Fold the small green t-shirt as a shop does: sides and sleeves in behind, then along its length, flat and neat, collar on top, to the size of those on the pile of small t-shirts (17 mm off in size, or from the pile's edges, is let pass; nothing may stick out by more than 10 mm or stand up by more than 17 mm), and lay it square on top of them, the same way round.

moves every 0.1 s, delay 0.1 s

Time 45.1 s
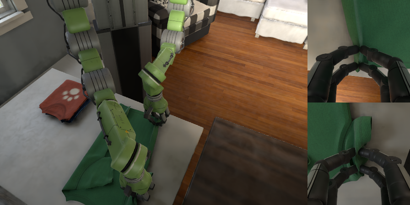C550 R487675300504600498591495459000t518490645i518506643m482508644r482492644e453620371 L504677372509600496409510541000t518508644i518493643m482492644r482507643e521627447

R491484504498500497500m500472483 L496495502498500497500m500528483
R489484505499500497500 L496495502498500497500
R487485506499500496500 L495496503499500497500
R486485507499500496500 L495496504499500497500
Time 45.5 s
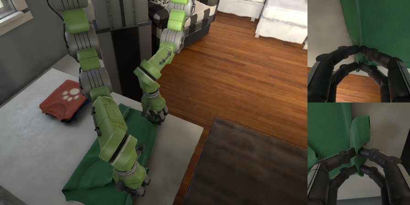C550 R484669301509599495591490459000t518490645i518506643m482508644r482492644e449622374 L503675373513599494410515541000t518508644i518493643m482492644r482507643e520627448

R484486508499500496500 L493496504498500496500
R482487509498500496500 L493496504498500496500
R479489510498500496500 L492497504498500496500
R478491510499500496500 L492498504498500497500
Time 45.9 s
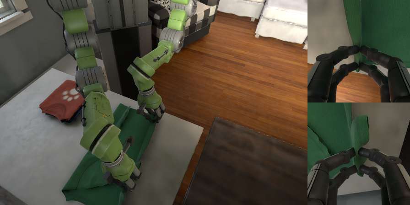C550 R478663304515599493590483459000t518490645i518506643m482508644r482492644e444624379 L500673374519598492411520540000t518508644i518494643m482492644r482507643e520626448

R478493510499500496500 L492498504498500496500
R477495510498500496500 L491499505498500496500
R477498511498500496500 L491500505498500496500
R477500511499500496500 L492501505498500496500
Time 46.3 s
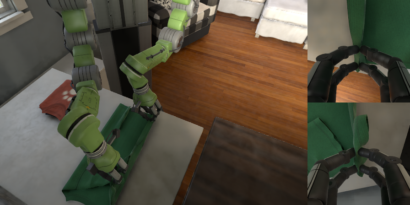C550 R468660308522597490588476460000t518490645i518506643m482508644r482492644e438627385 L497672375524596489412527540000t518508644i518494643m482492644r482507643e519626448

R477503511499500496500 L492501505498500497500
R478505511498500496500 L492501504498500497500
R480507510498500496500 L492502504499500496500
R481509509498499496500 L493503504499500496500
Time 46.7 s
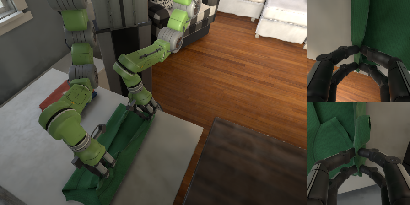C550 R459661312528595487587470460000t518490645i518506643m482508644r482492644e433630391 L493673377529595487414532539000t518508644i518494643m482492644r482507643e519626448

R483511508499500496500 L494503504498500497500m500529483
R485512508499500496500 L495503503498500497500
R487512507498500497500 L495503503498500497500r500473484
R489512506498500497500 L496504503498500497500
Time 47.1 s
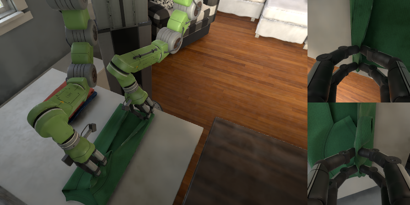C550 R451665315533593485585463462000t518490645i518506643m482508644r482492644e429634397 L491674378534593485416538538000t518508644i518494643m482492644r482507643e517626447

R491512505498500497500 L497504502498500497500i500526484
R493513504499500497500 L497504502499500497500
R495512503499500497500 L498503502499500498500
R496511502499500497500 L499503502499500498500
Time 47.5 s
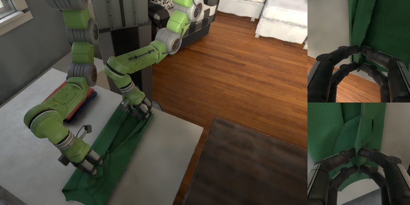C550 R447671317538591483583459463000t518490645i518506643m482508644r482492644e428636401 L489676378539591483417542537000t518508644i518494643m482492644r482507643e516627446

R497509502498500497500 L499503501499501498500
R498509502 L499503501499500498500
R499508502499500498500 L500502501499500498500
R499507501 L500502501
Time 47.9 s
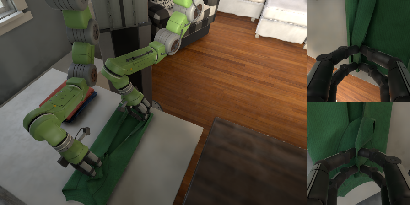C550 R446676317541589482581455464000t518490645i518506643m482508644r482492644e427638403 L489677378541589481419545537000t518508644i518494643m482492644r482507643e516627446

hold
R500500501 L501500501499500500500
R501499501499500500500
hold
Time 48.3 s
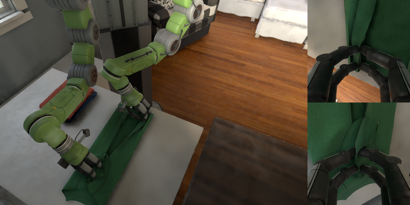C550 R445678317543589482581454464000t518490645i518506643m482508644r482492644e427639404 L489678378542588481419547537000t518508644i518494643m482492644r482507643e515627446

hold
L500500501
hold
R500498501501500502500t500519490i500475486m500473484r500526485 L500499501501500502500t500482490i500525485m500528483r500474485
R499496502503501506500t500518491i500476487m500474485r500525486 L499498502503500506500t500483491i500524487m500526485r500475486
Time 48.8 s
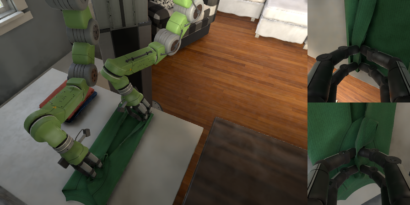C550 R446678317543588481581453464000t518490645i518506643m482508644r482492644e427639404 L489678378542588480419547536000t518508644i518494643m482492644r482507643e516628446

R499495502504501509500t500514494i500483492m500480490r500519491 L499497502504500509500t500487494i500518491m500521489r500481491
R499495502504500510500t500510496i500488495m500485494r500514494 L499497502505500510500t500490496i500514494m500516493r500485494
R499495501504500510500t500509496i500490495m500487494r500512495 L500497502505500510500t500491496i500512494m500515493r500487494
R499496501505500510500t500503498i500497499m500495498r500505498 L500498501505500510500t500497498i500504498m500507497r500495498
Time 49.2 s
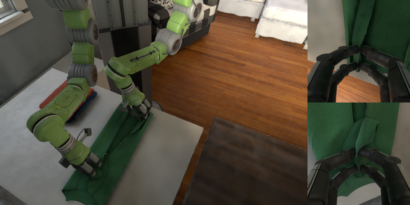C550 R445676318533593485585464461000t518490645i518506644m482508644r482492644e428637402 L488677379532594485415535539000t518509645i518494644m482492645r482507644e517627447

R499496502505500510500t500495500i500508502m500506501r500494501 L499499501504500510500t500505501i500493502m500496501r500506502
R498498502505500510500t500492501i500512503m500510502r500490502 L499499501504500510500t500507502i500490503m500492502r500509503
R499499502505500511500t500492502i500513503m500511502r500489502 L499499502505500510500t500509502i500487503m500489502r500512503
R499500501505500511500t500493501i500510501m500509501r500491501 L499500502505500510500m500491501r500509501
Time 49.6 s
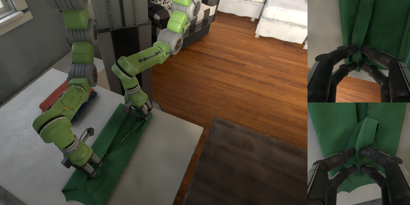C550 R444675318519598492589479459009t518486645i518511645m482512645r482488645e430634398 L487677379518598492411520541007t518513646i518490645m482489646r482511645e518628448

R499500501504500510500t500495501m500506501r500494501 L499501501504500510500t500504500
R499501502504500510500t500495500i500505500m500505500r500495500 L499501501504500510500t500503500i500497500m500496500r500503500
R497501503504500509500t500497500 L498501502504500509500m500498500r500502500
R494500504503500506500r500498500 L496500503503499507500
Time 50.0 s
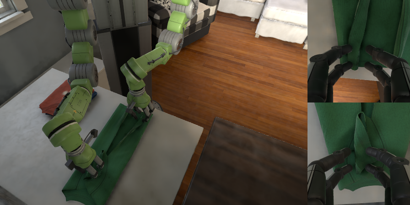C550 R443676319504600498591496458026t518479647i518521646m482521647r482479647e432632395 L486677380504600498409504542023t518519647i518480647m482480647r482520647e519629448

R492499504502500503500i500501500 L494500504503500505500i500499500
R491500505501500503500 L493500504502500505500
R491500505501500503500 L493500504502500505500
R491499506501500503500 L493499504502500505500
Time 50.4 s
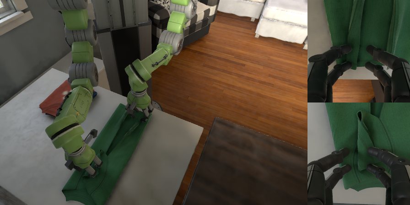C550 R439676320497600502591503458030t518477647i518523646m482523647r482477646e432630394 L484678381495600503409494541026t518521647i518479647m482479647r482521647e520629448

R492499505501500503500 L494499504502500505500
R491499505501500503500 L494499504502500505500
R491499505502500503500 L493499504502500505500
R491499505 L493499504503500505500
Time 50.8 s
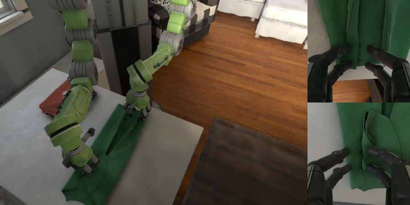C550 R436676322493600503591508459030t518477647i518523646m482523647r482477646e432630395 L481677382488599506410487541026t518521647i518479647m482479647r482521647e520630448

R492499505501500502500 L493499504503500505500
R492499505501500503500 L494499504502500505500
R491499505501500503500 L494499505502500505500
R491499505501500503500 L494499505502500505500
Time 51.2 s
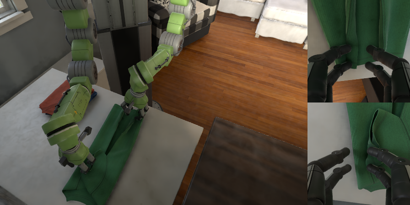C550 R432676324489599505590512459030t518477647i518523646m482523647r482477646e431629396 L477677384481598509411479540026t518521647i518479647m482479647r482521647e520630447

R491498505501500503500 L493498504502500505500
R492498505502500503500 L493499503502500505500
R494499504 L495499503502500504500
R497500502
